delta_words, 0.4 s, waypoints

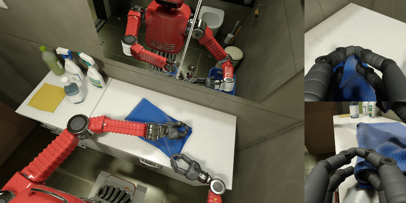R 155 871 141, -83 19 53, 54 4 84, 0, tips 18 -3 147, 18 7 148, -18 8 145, -18 -8 145. L 221 829 287, 80 56 22, 26 0 -96, 0, tips 19 4 147, 18 -6 148, -18 -8 148, -18 8 148. Camera 922, 4 87 49, 100 -5 0

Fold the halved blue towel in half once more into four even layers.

R right 4 down 2 near 2 tipaway 0t500527482i500462473m500467479r500532480 L right 1 up 1 away 1 tipaway 0t500475484i500540471m500540473r500462474
